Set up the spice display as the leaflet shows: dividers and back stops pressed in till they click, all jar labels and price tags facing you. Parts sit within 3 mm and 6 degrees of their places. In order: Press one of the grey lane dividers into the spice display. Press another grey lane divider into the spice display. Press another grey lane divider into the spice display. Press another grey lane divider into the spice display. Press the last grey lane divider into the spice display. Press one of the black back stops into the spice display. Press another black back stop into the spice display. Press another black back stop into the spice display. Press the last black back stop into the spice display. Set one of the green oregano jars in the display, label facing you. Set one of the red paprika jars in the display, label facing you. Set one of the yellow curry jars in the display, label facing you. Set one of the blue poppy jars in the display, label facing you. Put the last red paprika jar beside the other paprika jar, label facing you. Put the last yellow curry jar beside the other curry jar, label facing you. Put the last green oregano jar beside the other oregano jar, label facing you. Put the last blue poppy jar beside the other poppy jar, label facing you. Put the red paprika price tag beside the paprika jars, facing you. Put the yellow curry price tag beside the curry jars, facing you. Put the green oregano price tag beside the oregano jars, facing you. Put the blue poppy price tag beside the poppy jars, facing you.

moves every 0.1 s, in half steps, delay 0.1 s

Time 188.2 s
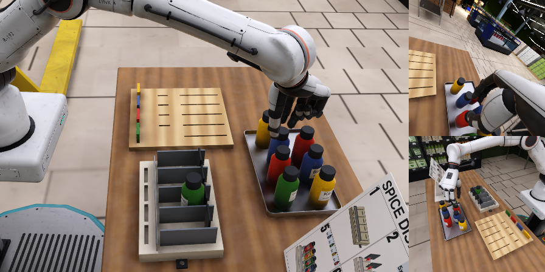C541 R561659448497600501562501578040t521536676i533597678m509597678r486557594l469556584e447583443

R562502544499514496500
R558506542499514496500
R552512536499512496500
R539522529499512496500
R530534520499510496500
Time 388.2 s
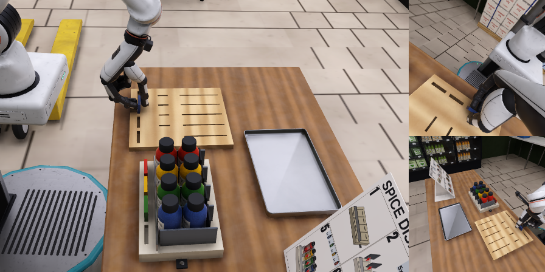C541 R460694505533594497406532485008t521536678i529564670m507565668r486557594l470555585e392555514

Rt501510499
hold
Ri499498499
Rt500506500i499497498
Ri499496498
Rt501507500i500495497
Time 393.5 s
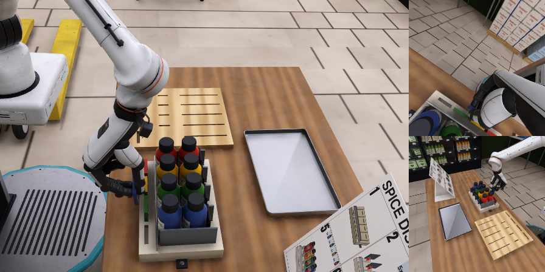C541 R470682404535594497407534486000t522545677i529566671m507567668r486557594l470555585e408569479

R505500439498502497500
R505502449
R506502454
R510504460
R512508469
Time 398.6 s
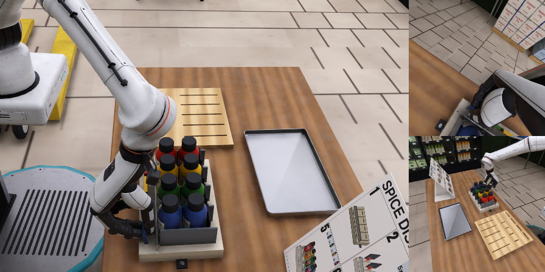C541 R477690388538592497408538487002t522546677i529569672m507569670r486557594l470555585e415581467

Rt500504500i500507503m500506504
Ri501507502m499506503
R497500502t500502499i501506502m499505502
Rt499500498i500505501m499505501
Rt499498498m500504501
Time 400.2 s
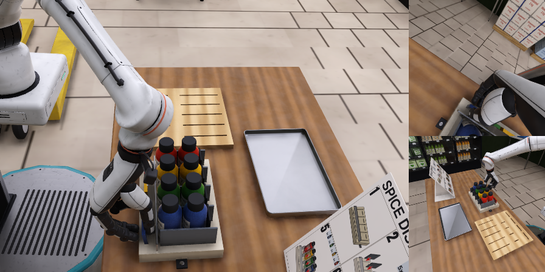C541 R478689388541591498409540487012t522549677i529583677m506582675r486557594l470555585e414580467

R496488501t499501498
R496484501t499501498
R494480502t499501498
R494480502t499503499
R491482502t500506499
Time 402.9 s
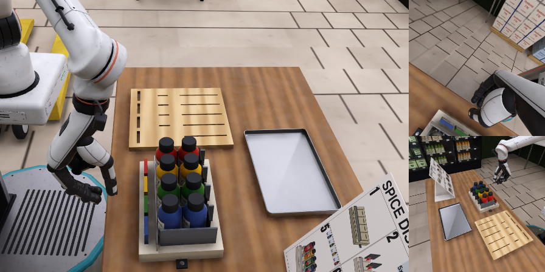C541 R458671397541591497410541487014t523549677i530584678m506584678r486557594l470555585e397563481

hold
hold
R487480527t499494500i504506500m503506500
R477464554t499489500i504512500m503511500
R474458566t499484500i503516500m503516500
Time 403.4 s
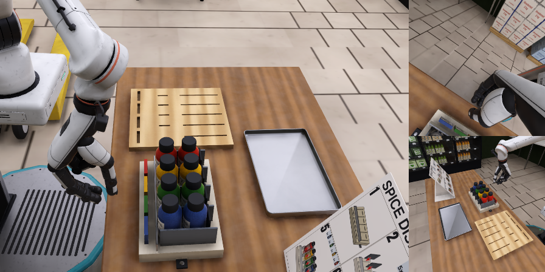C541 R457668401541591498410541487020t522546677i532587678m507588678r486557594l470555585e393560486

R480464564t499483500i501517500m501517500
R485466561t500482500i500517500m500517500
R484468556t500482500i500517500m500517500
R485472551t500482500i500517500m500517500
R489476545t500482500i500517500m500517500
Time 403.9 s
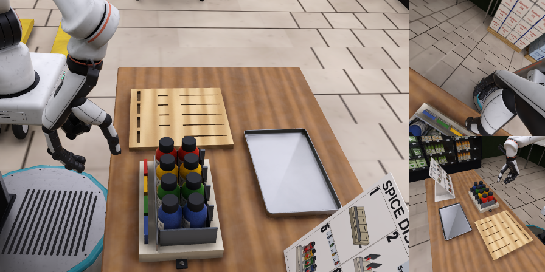C541 R452658418542591497410541487080t521516677i534617678m509617678r486557594l470555585e384554498

R488480538t500482500i500517500m500517500
R490484530t500482500i500514500m500517500
R492486526t501487500i500517500m500517500
R495488521t500486498i500515499m500515500
R497494512
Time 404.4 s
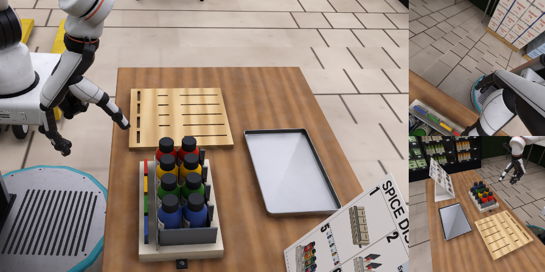C541 R449654426541591497410541487134t522490677i534646678m509645678r486557594l470555585e379553504

hold
hold
hold
hold
hold
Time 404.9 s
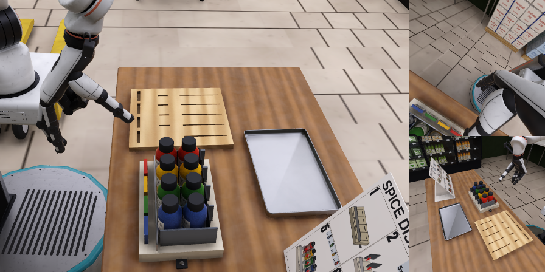C541 R449654426541591498409541487137t521484675i534648677m509649678r486557594l470555585e379553504

hold
hold
R500500500
hold
R500498500
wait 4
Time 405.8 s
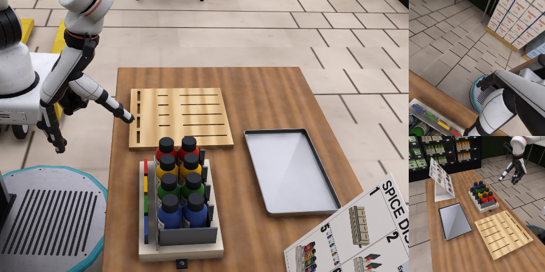C541 R449654426541591498409541487137t521484675i534648677m509649678r486557594l470555585e379553504

hold
hold
hold
hold
hold
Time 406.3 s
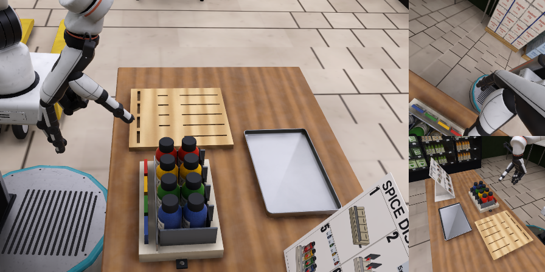C541 R449654426541591498409541487137t521484675i534648677m509649678r486557594l470555585e379553504

done
